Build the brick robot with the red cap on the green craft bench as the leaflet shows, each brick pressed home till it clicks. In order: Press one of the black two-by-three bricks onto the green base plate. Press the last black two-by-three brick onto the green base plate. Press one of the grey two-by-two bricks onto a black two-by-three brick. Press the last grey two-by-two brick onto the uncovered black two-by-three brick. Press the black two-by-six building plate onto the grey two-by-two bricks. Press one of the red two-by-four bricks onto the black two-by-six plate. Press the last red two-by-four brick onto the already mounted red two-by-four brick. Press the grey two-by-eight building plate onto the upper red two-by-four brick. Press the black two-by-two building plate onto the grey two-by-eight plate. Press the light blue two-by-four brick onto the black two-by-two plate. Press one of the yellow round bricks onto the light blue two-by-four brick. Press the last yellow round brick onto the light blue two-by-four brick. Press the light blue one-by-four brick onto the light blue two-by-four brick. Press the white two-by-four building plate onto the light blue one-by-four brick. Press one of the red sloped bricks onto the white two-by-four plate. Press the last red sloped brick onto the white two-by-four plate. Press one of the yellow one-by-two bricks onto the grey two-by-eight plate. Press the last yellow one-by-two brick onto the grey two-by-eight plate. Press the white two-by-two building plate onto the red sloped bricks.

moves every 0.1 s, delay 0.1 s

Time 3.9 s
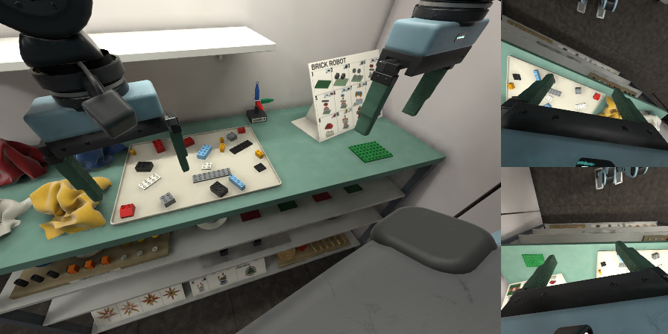C545 R556540316501600499412500452110e624502285 L461553298500600501412501453110e403514249 E472544

hold
E491497
E467491
E433482
E400474
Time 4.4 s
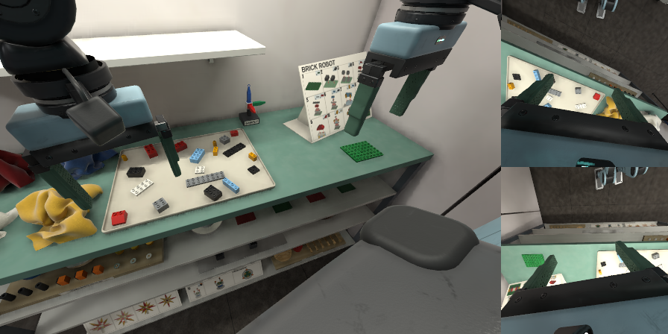C543 R546541322501600499418500443110e617503298 L454553293500600501418501443110e402514238 E465542

E377467
E367465
E374466
E396472
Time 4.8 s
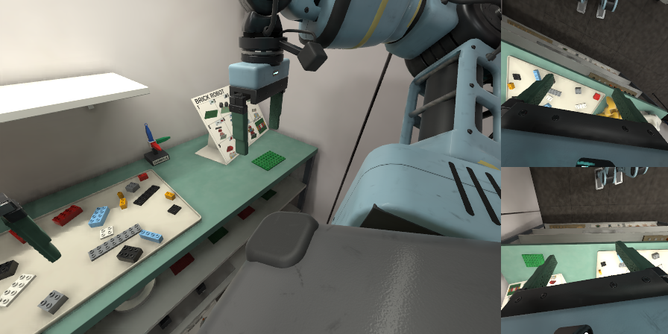C535 R492544330501600500459500409110e565506347 L427556259500600501459501409110e411517184 E434534

E429481
hold
hold
hold
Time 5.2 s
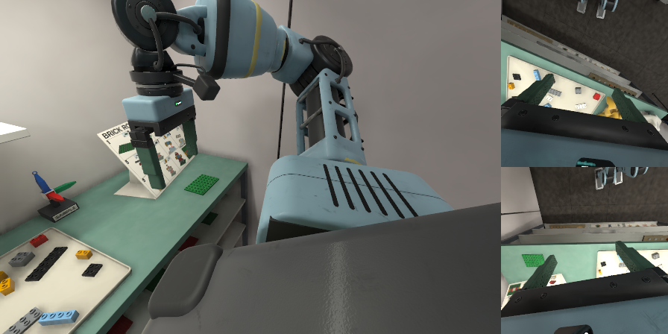C531 R467545325501600500482500402110e535507358 L422558240500600501482501402110e424519164 E421530

hold
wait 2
R501499499
R505493493
R510485485
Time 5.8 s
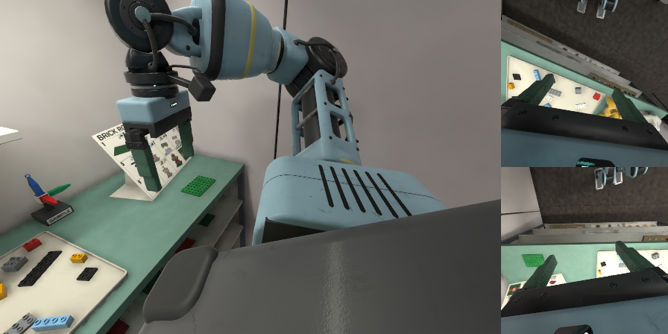C531 R467544323501600500483500402110e534507358 L422558239500600501482501402110e424519163 E420530

R516475476
R521469470
R519473473
R513481481
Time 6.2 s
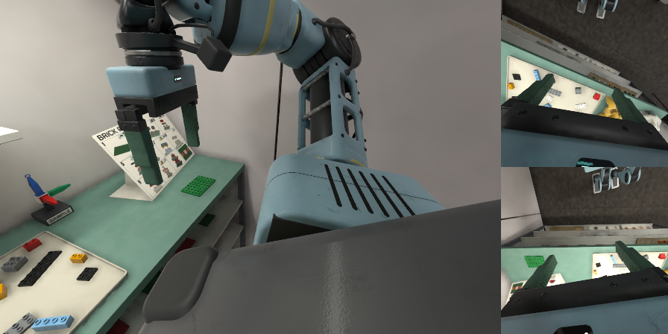C531 R474534314501600501483501402110e536501353 L422558239500600501482501402110e424519163 E420530

R506490491
R502496497
hold
hold
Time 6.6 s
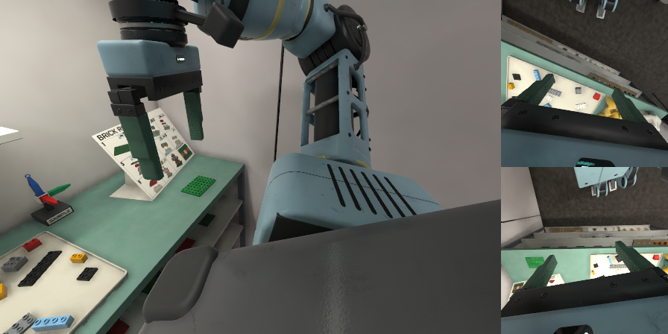C531 R477530310501600500483501402110e538497350 L422558239500600501482501402110e424519163 E420530

hold
B501498497
B502494490
B504489483
B505485476
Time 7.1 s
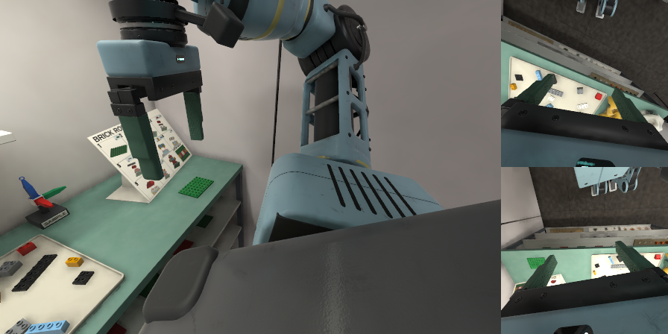C531 R477530310501600501483501402110e537497350 L422558239500600501482501402110e425519162 E420530

B506481470
B507478464
B508474459
B509471453
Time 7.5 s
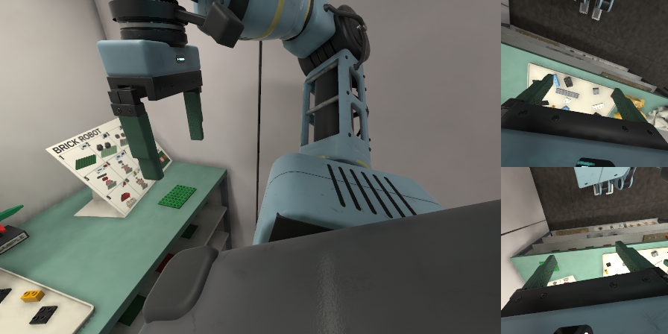C531 R477530310501600500483501402110e538497351 L422558239500600501482501402110e424519164 E420530

R500501502 B510468449
B511466446
B511464443
B512462440
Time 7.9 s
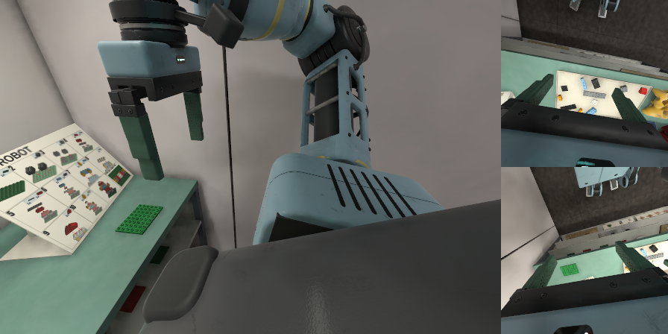C531 R477530310501600500483500402110e536497349 L422558239500600501482501402110e426519159 E420530

B512462439
B512461437
B511461438
B511461439
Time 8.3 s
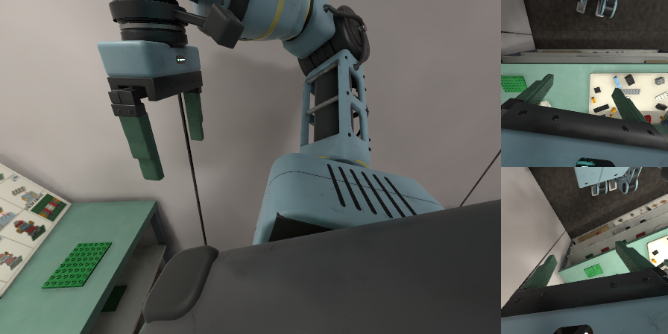C531 R477531310501600500483500402110e536497348 L422558239500600501482501402110e426519158 E420530

B511463441
B511465443
B511467446
B510469450
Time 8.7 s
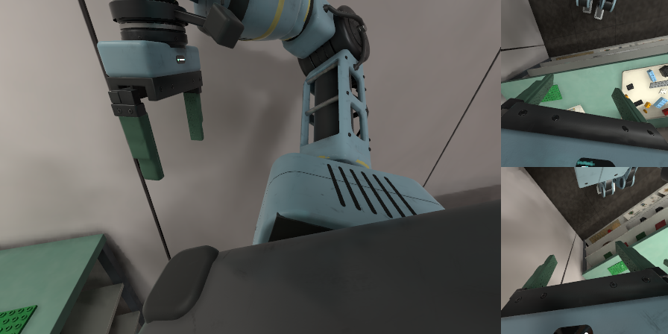C531 R477531310501600500483500402110e536497349 L422558239500600501482501402110e426519159 E420530

B509471455
B508474460
B507479465
B506483471
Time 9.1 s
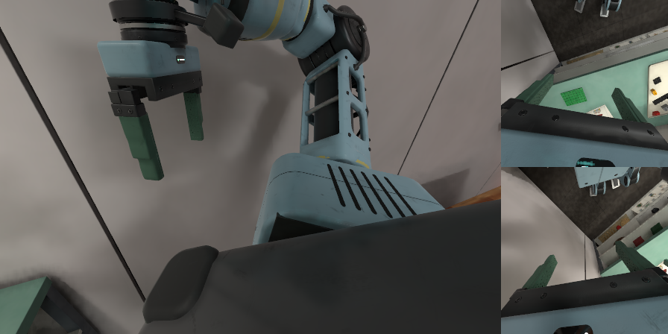C531 R477531310501600500483500402110e538497350 L422558239500600500482500402110e424519163 E420530

B505487478
B503491486
B501495493
hold
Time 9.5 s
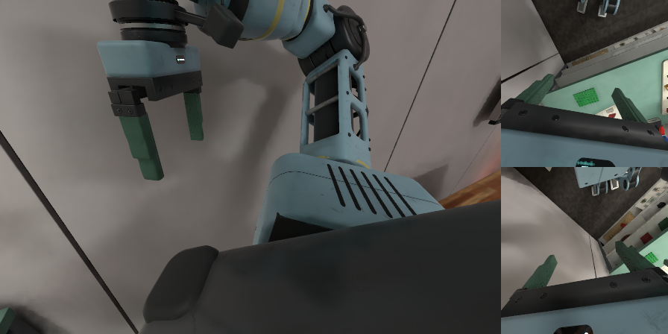C531 R477531310501600500483500402110e538497350 L422558239500600500482500402110e425519162 E420530

hold
hold
hold
hold
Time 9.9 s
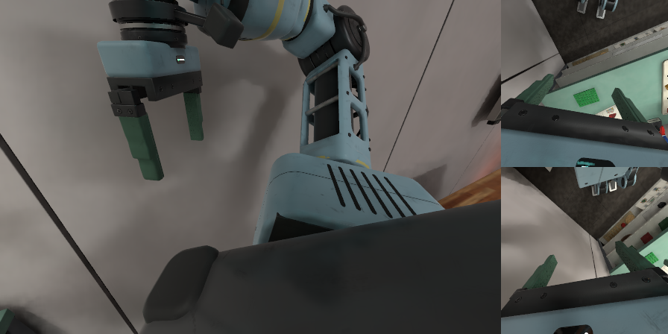C531 R477530310501600500483501402110e538497351 L422558239500600501482501402110e424519163 E420530

hold
hold
hold
E505500
E519500
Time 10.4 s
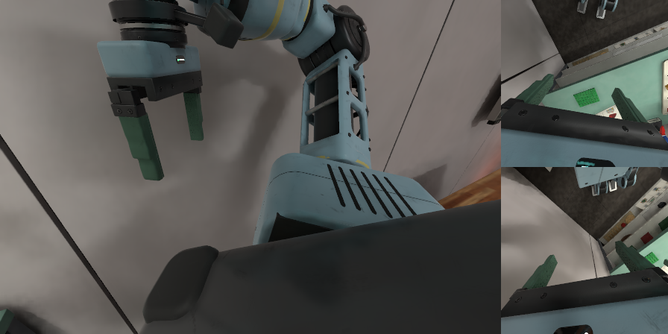C531 R477530310501600500482501402110e538497350 L422558239500600501482501402110e424519163 E420530

E542501
E568502
E595503
E619504
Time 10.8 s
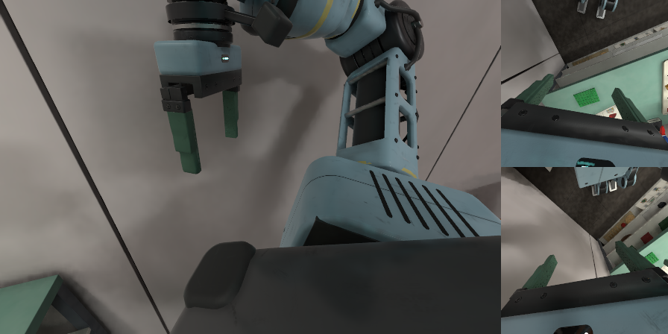C532 R498530314501600500459500409110e567497338 L427558258500600501459501409110e411519184 E434530

E640505
E656505
E668505
E675505
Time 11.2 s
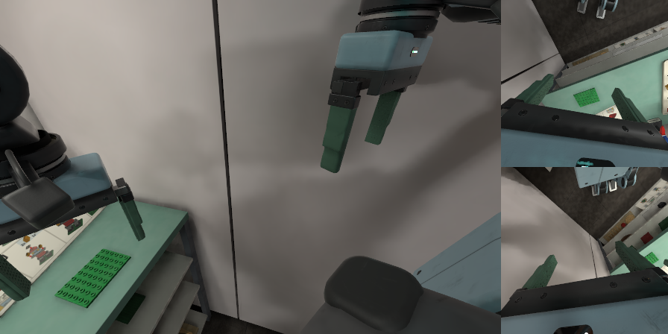C533 R543530303501600499417500444110e615497287 L454557292500600501417501444110e402518237 E466532

E677506
E674506
E665505
E652505
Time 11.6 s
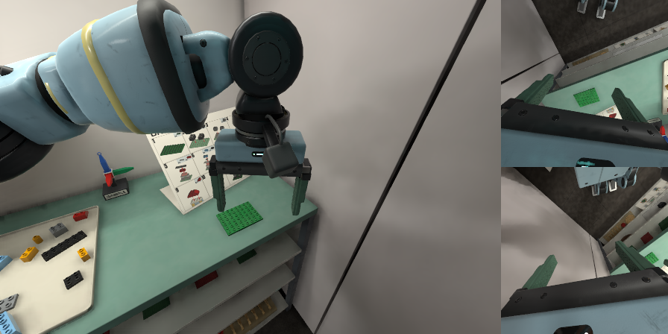C534 R585529245500600499403500524110e621496181 L519557305501600500403501525110e443518308 E514533

E634504
E612503
E586503
E558502
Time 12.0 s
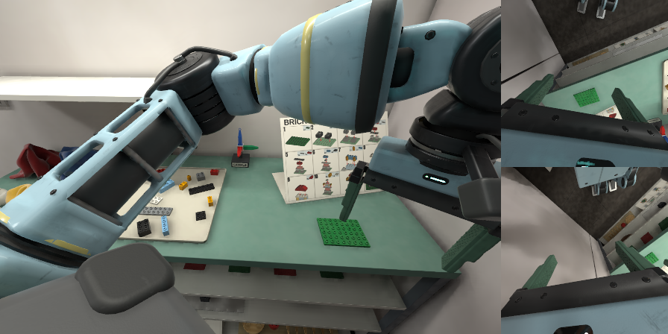C535 R583529200500600499428500570110e582496127 L555556285501600500429501570110e491517326 E544534

hold
hold
hold
hold
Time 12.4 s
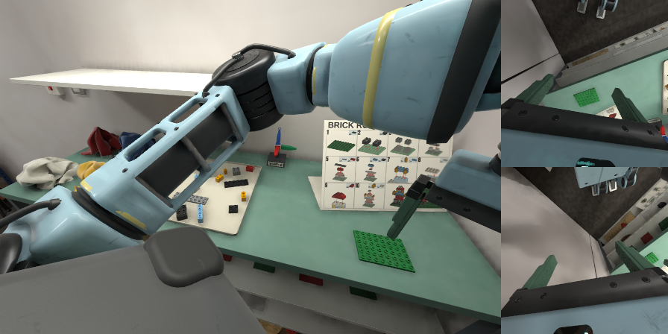C536 R580529192500600499436500577110e571496119 L561556279501600500436501577110e502517327 E550534

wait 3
L491504506500499500460
L481509513500497500460
L468514522500493500460
L457518528500490500460
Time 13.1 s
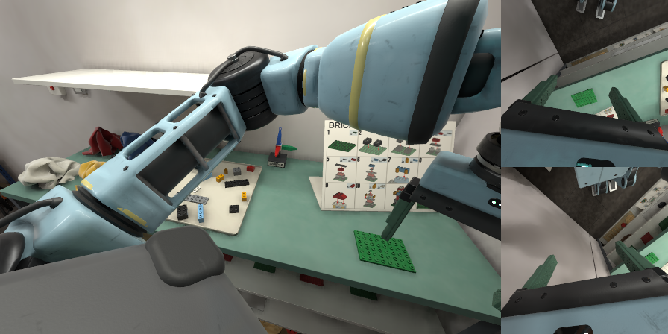C535 R580529192499600499436500577110e570496119 L556559283501600500434501575083e495519333 E550534

L452521532500488500465e451512531
L451521532500487501500e448512527
L451521532500485501500e444514524
L451522532500484501500e441516520
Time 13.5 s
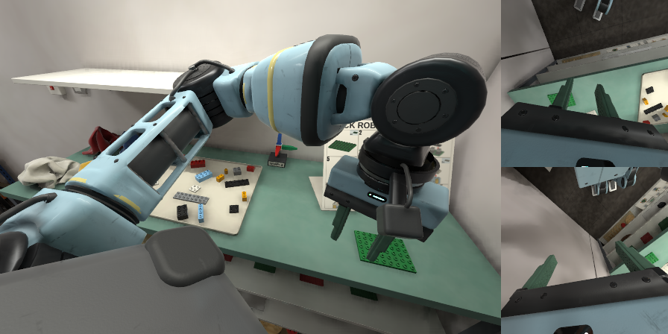C536 R580529192499600499436500577110e570496119 L538566295501600500423501564041e478523343 E550534

L450522532500483501500e438517515
L450522532500482501500
L451521532500481501500
L452521532500481501500
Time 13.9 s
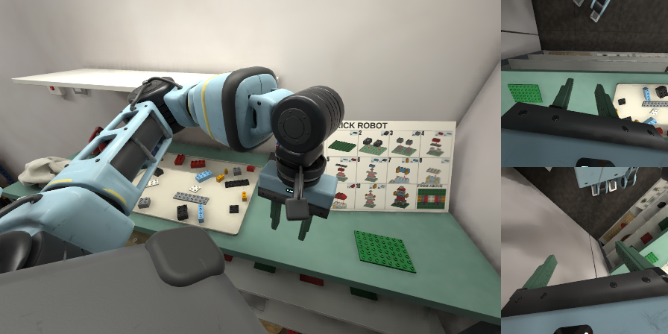C536 R580529192499600499436500577110e571496119 L514577311501600500408501539041e444534350 E550534

L452521532500482500500
L451521532500482500500
L451521532500482501500
L452521532501482501500
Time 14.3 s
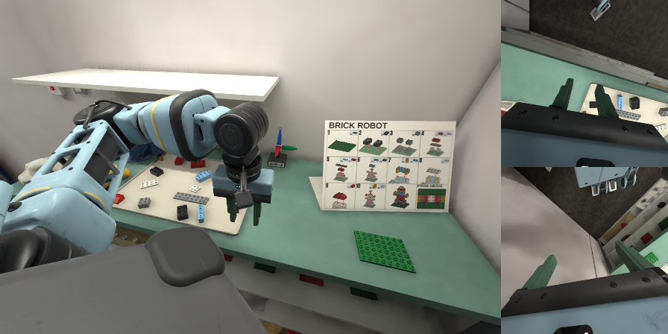C536 R580529192499600499436500577110e571496119 L493587325501600500401501512041e415544343 E550534

L452522532501483501500
L452522532500484501500
Re500500501 L451521532500485501500e457514464
L451521532500486500500e463513464
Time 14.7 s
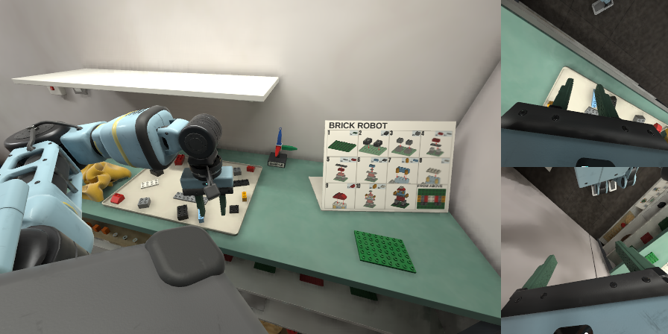C536 R580529192499600499436500577110e571496119 L475595337500600500401500490041e398548333 E550534

L452521532501488500500e469509466
L453521531501490501500e476506472
L460519527500493500500e483504477
L469515521500497500500e488503484
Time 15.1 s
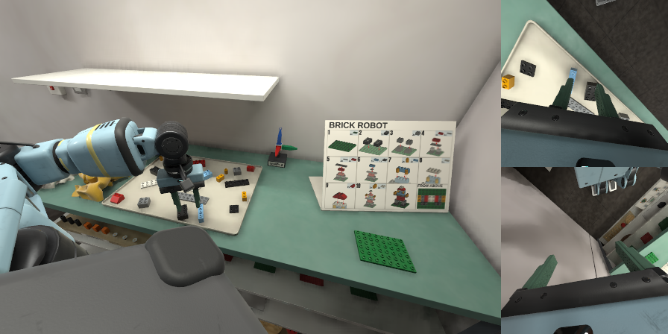C536 R580529192500600499436500577110e571496119 L454604351500600500404500471041e384552318 E550534

L481512513
L491509507
L497506503
hold
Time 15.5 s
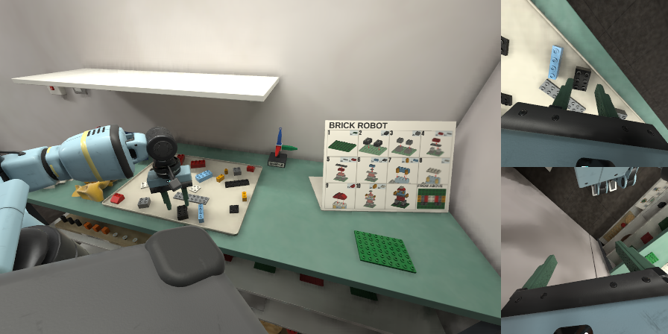C536 R580529192500600499436500577110e570496119 L444610358500600500405500469041e381553313 E550534

hold
hold
hold
L503504502500499500500
L505509503
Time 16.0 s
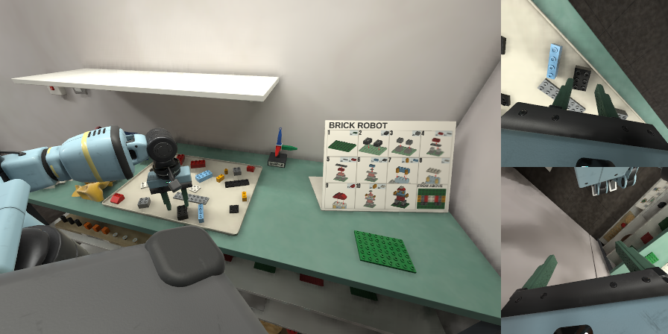C536 R580529192500600499436500577110e570496119 L444611358500600500405500469041e381553313 E550534

L504515503
L501519501
L500519500
L500517499
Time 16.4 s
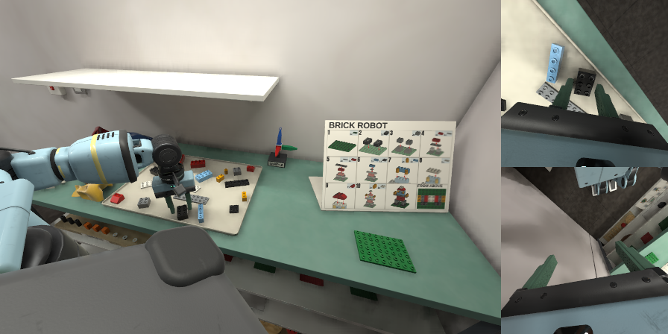C536 R580529192500600499436500577110e570496119 L446618359500600500405500468041e383552316 E550534

L500510500
L500504500
hold
hold
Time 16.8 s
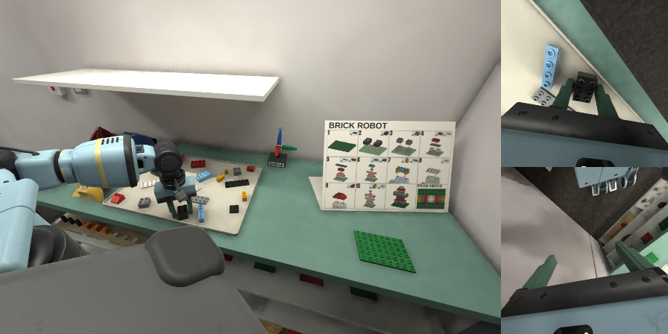C535 R580529192500600499436500577110e571496119 L446620359500600500405501468041e383552316 E550534

L500498500
L500493500500500501460
L500493500e499503499
hold
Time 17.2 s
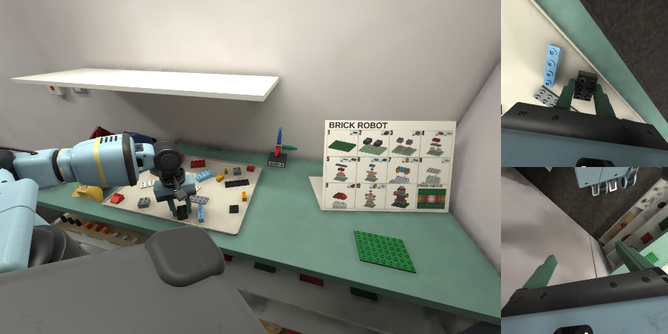C536 R580529192500600499436501577110e570496119 L446619359500600501405500468031e383552316 E550534

hold
L500498500
L500488501
L504478500
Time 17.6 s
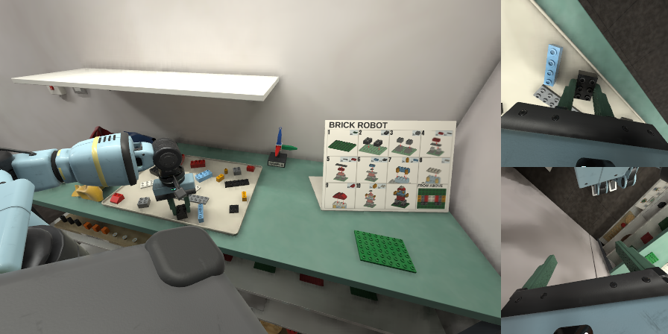C536 R580529192500600499436500577110e570496119 L446617359500600500405500468031e382553315 E550534

L525479494499501500500
L548487489500503500500
L561495487500506500500
L563499486500507500500
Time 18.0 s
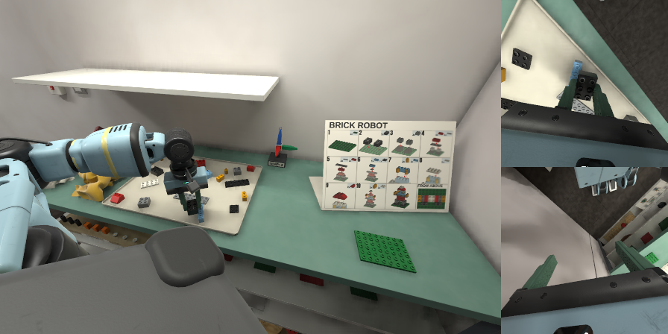C536 R580529192500600499436501577110e570496119 L459610356500600501404500471031e387551322 E550534

L564500485500509500500
L564500485500510499500
L565500485499511499500e558491535
L565501485499512499500
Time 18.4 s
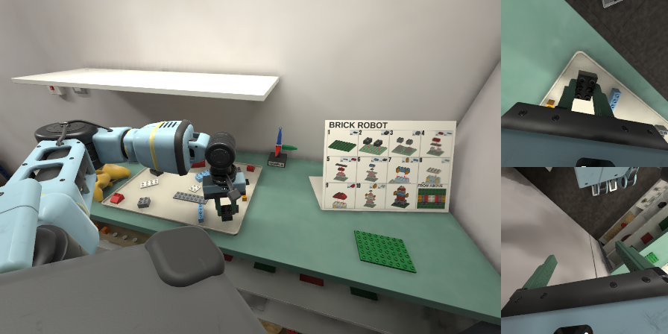C536 R580529192500600499436501577110e570496119 L491610348500600500401499487031e414548343 E550534

L565500486500512499500
L564501485500512500500
L564500486501512500500e565494512
L564500485500512499500e565496506
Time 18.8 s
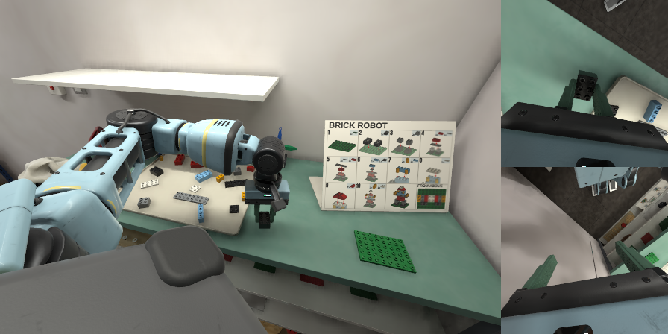C536 R580529192500600499436501577110e570496119 L515610343499600500400499503031e436546350 E550534

L564500485500511499500e564498500
L565500486500510499500e566498494
L565500486500509499500
L564501485500508500500
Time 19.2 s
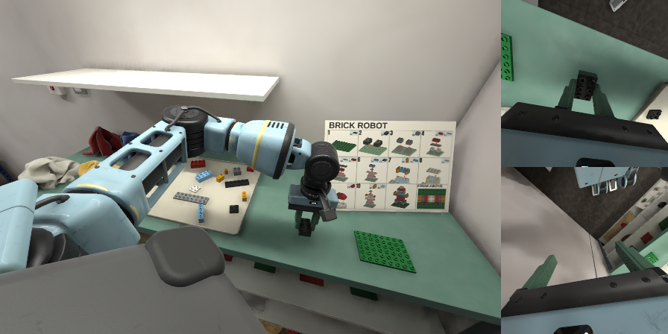C536 R580529192500600499436501577110e570496119 L543610336500600500402500518031e465544350 E550534

L565500486501506500500
L564500486501503499500
L562500486e556504468
L560501487e554504462
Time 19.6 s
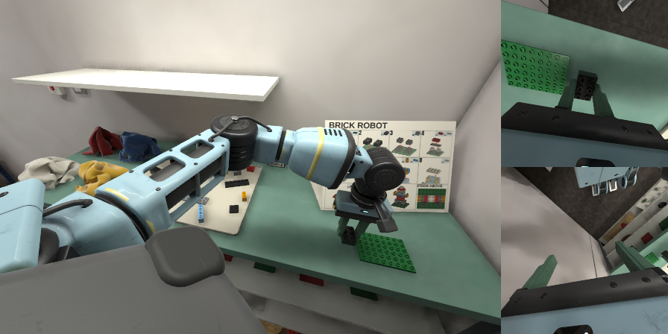C536 R580529192500600499436501577110e570496119 L571610329499600500403500525031e492546341 E550534

L553500490e551504459
L545500492
L537501494
L527506495
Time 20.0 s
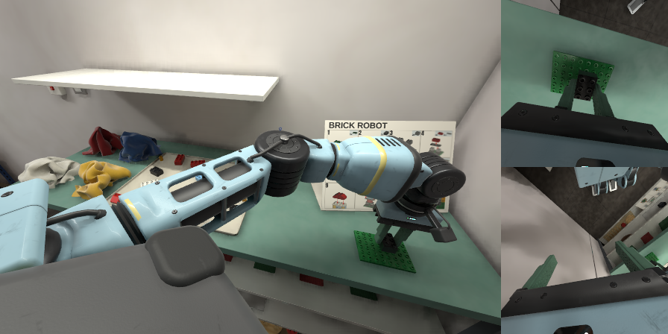C536 R580529192500600499436501577110e570496119 L594610324500600499403500525031e517549319 E550534

L518509498
L508510501
L502508501
L500504501
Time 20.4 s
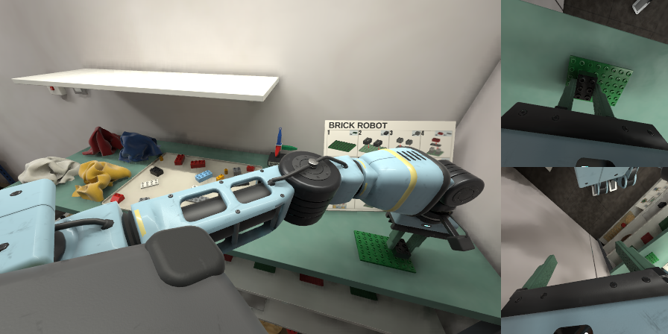C535 R580529192500600499436501577110e570496119 L599614323500600500403500525031e523552311 E550534

hold
hold
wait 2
L502502499
L504505497500501500500
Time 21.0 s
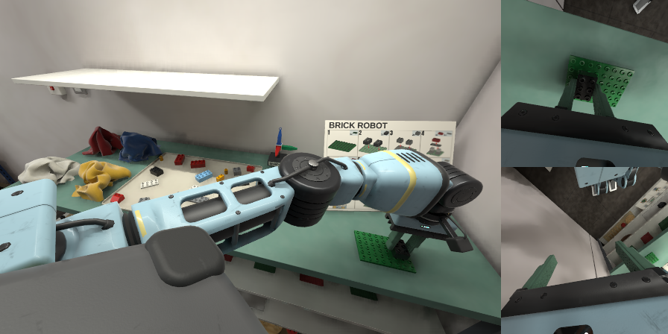C536 R580529192500600499436500577110e570496119 L599614323500600500403500525031e523553310 E550534

L503505497
L501504499
L500503501
L500503501
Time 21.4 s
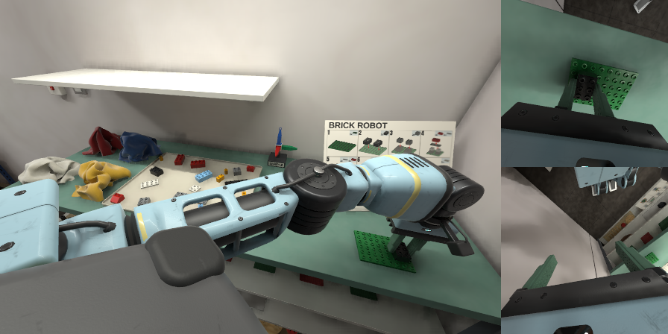C536 R580529192500600499436500577110e570496119 L600616322500600500403500526031e524554308 E550534

L500503500
L500504499
L500507500
L500510500
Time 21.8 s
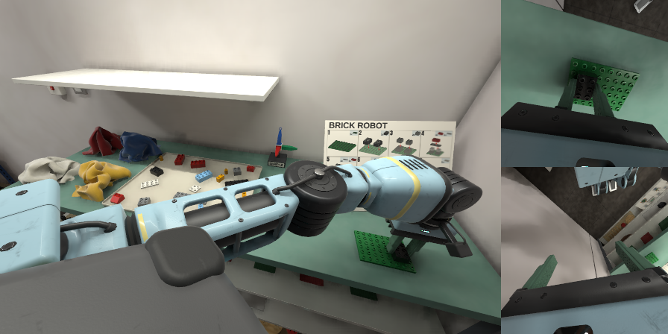C536 R580529192500600499436500577110e571496119 L600617323500600500403500526031e525555307 E550534

L500511500
L500509500
L500504500
L500500500
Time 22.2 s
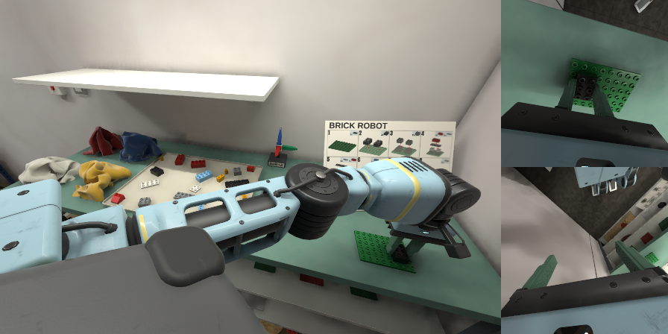C535 R580529192500600499436501577110e571496119 L600618323500600500403500526031e525555307 E550534

hold
L500499500
hold
hold
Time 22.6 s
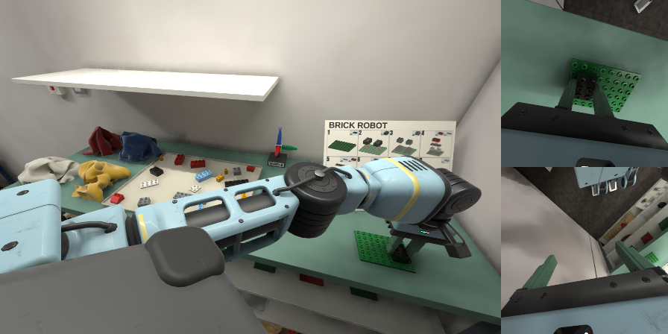C536 R580529192500600499436500577110e570496119 L600618322500600500403500526031e525555307 E550534

hold
L500500500500500500515
L500500500500500500509
hold
hold
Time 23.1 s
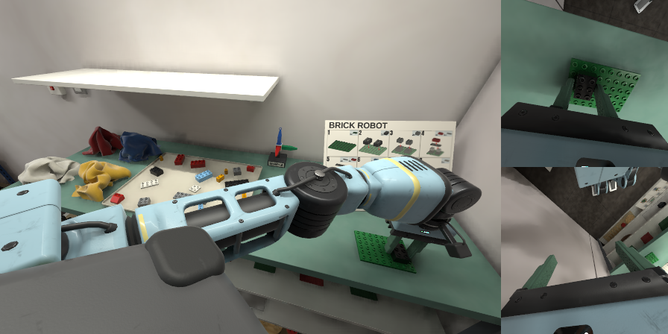C536 R580529192500600499436500577110e570496119 L600618322500600500403500526040e525555307 E550534

L500498500
L500489500
L498479501
L489480506
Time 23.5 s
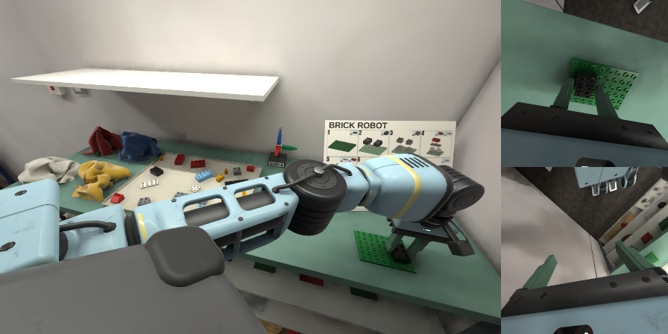C536 R580529192500600499436500577110e570496119 L600614322500600500403500526040e524554307 E550534

L479487510
L473491512e472488539
L467494514499500500522e468487539
L457498519
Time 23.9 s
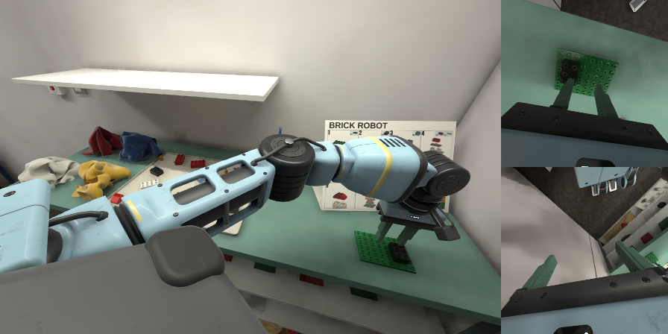C536 R580529192500600499436500577110e571496119 L591609327500600501403500526040e516549321 E550534

L449502522
L444502525500501501500
L442503526500502501500
L441503527499503501500e443497528
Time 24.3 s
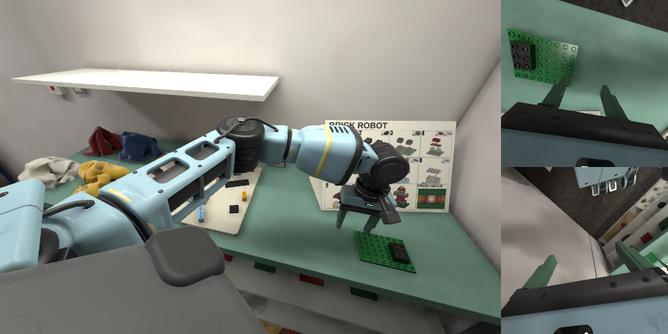C536 R580529192499600499436500577110e571496119 L569609336500600501404500527062e495546339 E550534

L441503527499503500500e442496523
L441503527499502500500e441499518
L441502527500502501500e441501513
L442501527500503501500e444500508
